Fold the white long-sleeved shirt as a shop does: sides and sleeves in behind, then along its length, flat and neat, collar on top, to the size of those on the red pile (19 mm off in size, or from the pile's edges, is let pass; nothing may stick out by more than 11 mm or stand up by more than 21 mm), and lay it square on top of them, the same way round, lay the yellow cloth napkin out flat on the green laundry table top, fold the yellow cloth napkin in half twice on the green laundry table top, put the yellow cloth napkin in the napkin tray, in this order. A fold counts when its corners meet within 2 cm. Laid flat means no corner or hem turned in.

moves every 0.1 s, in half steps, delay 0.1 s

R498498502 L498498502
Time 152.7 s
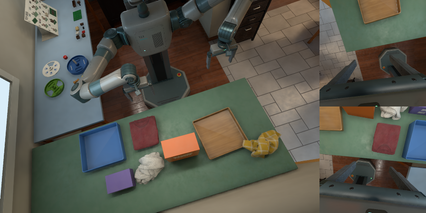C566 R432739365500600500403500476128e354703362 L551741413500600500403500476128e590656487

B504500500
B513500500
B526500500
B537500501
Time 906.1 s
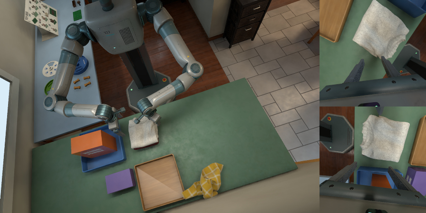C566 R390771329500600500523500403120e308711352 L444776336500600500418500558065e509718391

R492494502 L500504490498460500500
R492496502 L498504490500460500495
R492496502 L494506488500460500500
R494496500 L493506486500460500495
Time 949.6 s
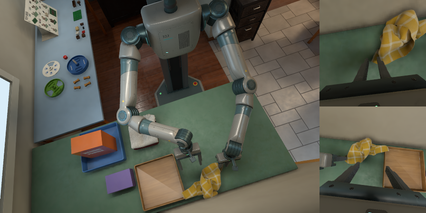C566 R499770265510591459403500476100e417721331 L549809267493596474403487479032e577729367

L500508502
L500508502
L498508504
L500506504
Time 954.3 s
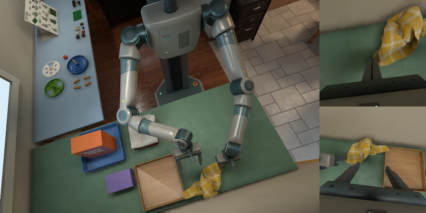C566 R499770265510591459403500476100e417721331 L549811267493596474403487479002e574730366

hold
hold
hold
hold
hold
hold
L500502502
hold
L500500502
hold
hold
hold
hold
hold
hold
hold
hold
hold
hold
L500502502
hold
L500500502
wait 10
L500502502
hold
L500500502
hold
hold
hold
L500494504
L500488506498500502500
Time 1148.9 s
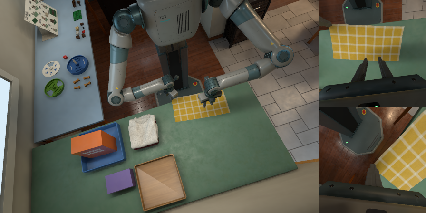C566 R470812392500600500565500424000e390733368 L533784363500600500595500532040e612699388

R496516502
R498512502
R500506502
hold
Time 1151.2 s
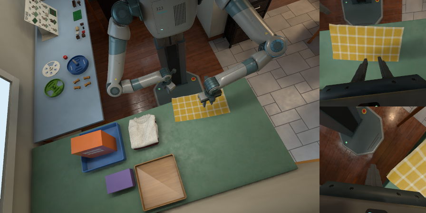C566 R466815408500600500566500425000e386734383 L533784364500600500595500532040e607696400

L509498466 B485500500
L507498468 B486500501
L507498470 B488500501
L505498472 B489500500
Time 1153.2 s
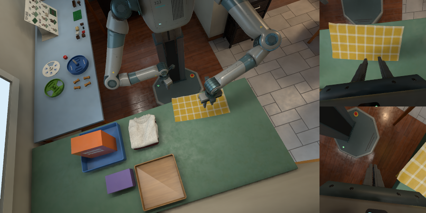C566 R464815417505600497551495414004e380735398 L533784363500600500594500533040e602694409

R500496492494538490504
R500494490494538490500
R500496492494540490505
R500496492494540490500
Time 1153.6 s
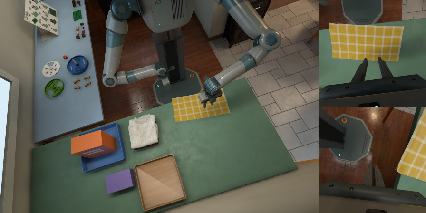C566 R464814415509599493529490405008e376736403 L533784363500600500594500533040e602694409

R500496492494540490500
R500496492494538490500
R500496492492538490503
R502496492494538488500
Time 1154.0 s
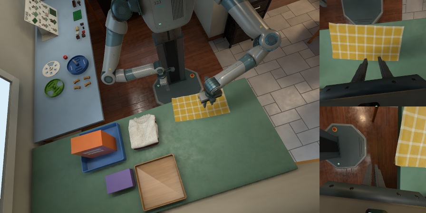C566 R464814413513598487505486401011e373738409 L533784363500600500594500533040e602694409

R502496494497538486500
R502496494499538486500
R500496494499536484504e479500527
R498496492499536484500
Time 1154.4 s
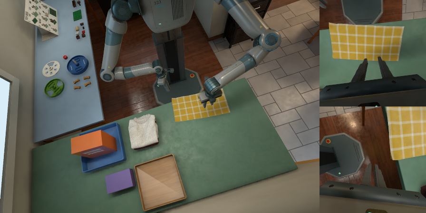C566 R465813412517597482481485403015e369740416 L533784363500600500594500533040e602694409

R498498494499536482500
R498498494499538482500
R500498496501536482503
R500496494501536484500
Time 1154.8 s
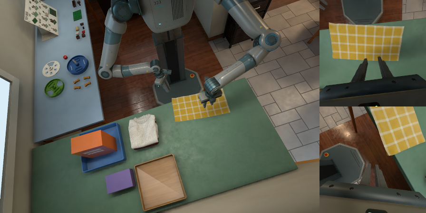C566 R464813411523595477458488410018e365740422 L533784363500600500594500533040e602694409

R498496490501536484500
R498498490499538484500
R498498492499538484504
R500498492499536482500
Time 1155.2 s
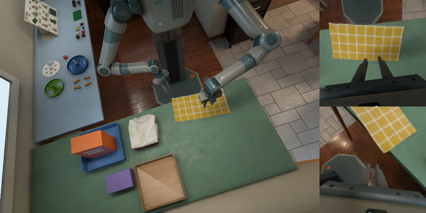C566 R464813409526592472439494421022e363740428 L533784363500600500594500533040e602694409

R500498492499536482500
R500498492501536480500e489500532
R502498492503534480504
R502498492505534478500
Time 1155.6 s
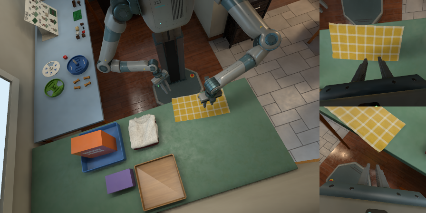C566 R464812407530589467423502437026e361741436 L533784363500600500594500533040e602694409

R502498492505532478500
R502498494505532476500
R500498494505532476503
R500498494505534476500
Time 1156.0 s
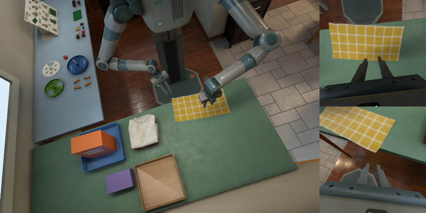C566 R465812406535586463413515453029e359741442 L533784363500600500594500533040e601694409

R500498492505534478500
R500498492505532478500
R500498492505532478504
R502498492505532476500
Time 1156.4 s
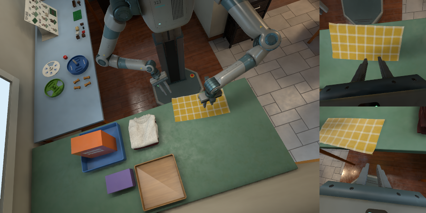C566 R464812404538583459408529472033e358741449 L533784363500600500594500533040e601694409

R502498492505534476500
R502500492505532476500e506506544
R502500492505532476503
R504500492507530474500
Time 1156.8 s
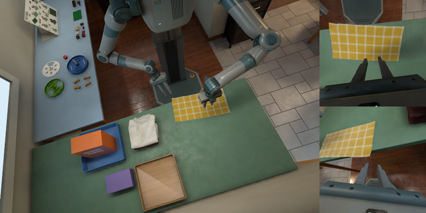C566 R465813402541579454410542492036e358742458 L533784363500600500594500533040e601694409

R504500494509530472500
R504500494509528472500
R504500494509528472503
R504498494509528472500e511500538
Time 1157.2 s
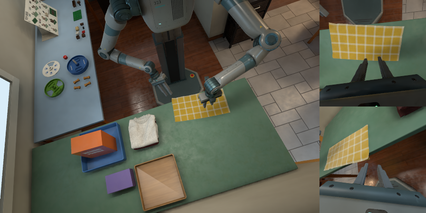C566 R465813401545574451418556510039e359742465 L533784363500600500594500533040e601694409

R504498492509528472500
R502500490509526472500
R504502492509526472503
R504500492509528472500
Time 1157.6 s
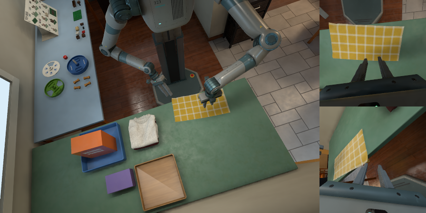C566 R466813399549569447432568526042e361742472 L533784363500600500594500533040e601694409

R502500494509528472500
R502500494509528472500
R502500494507526474500
R502500496507520480500
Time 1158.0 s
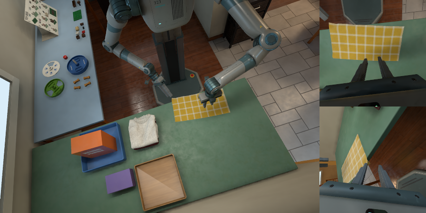C566 R467813398551564443450576541042e366743481 L533784363500600500594500533040e601694409

R502500496505514486505
hold
R500500500500504496497
hold
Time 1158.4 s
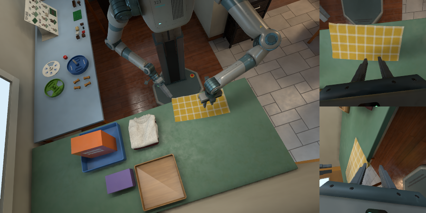C566 R467814397552562441459579547047e369744487 L533784363500600500594500533040e601694409

hold
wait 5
R502498502
hold
hold
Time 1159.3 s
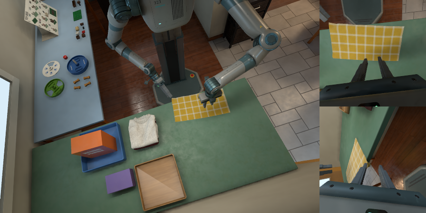C566 R467814397552561440460579547044e370744488 L533784363500600500594500533040e601694409

hold
R502498500500500500504
R504496496500500500503
R508496490
R513496486500500500503
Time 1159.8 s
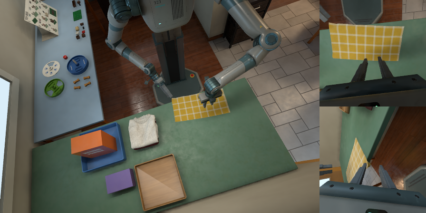C566 R468813397552561440460579547047e370744487 L533784363500600500594500533040e601694409

R515498483
R517498481e505514468
R519498477
R521498475
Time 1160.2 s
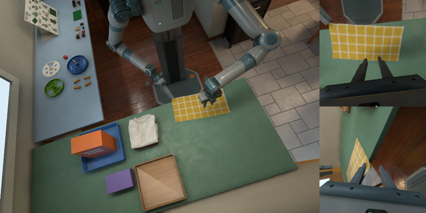C566 R470813394552561440460579547050e372746484 L533784363500600500594500533040e601694409

R523500475
R521500477
R519500479
R515498483500498502492
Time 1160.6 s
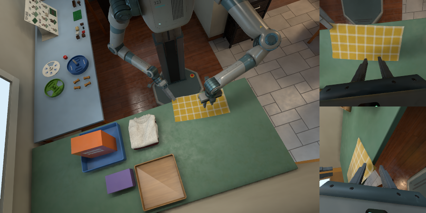C566 R474813389552561440460579547050e374749479 L533784363500600500594500533040e601694409

hold
R502496498500500500490
R498496504
R496496508500500500490
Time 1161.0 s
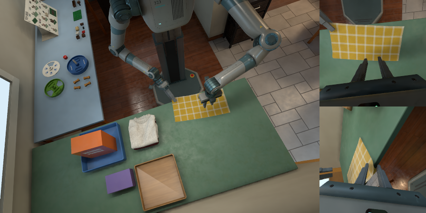C566 R476813387551562441459579547032e375750476 L533784363500600500594500533040e601694409

R494496508
R492496508500500500490
R494496510
R494496510500500500494
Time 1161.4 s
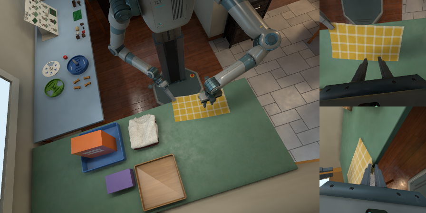C566 R475813388551562441459579547012e375749477 L533784363500600500594500533040e601694409

R496496508
R494500508
R496500506
hold
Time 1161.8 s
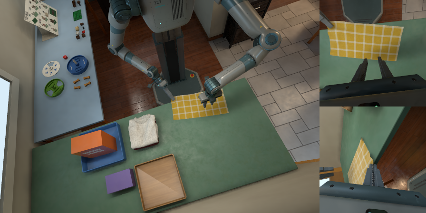C566 R474812389552562441460579547003e374749478 L533784363500600500594500533040e601694409

hold
hold
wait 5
R500498502500500500495
hold
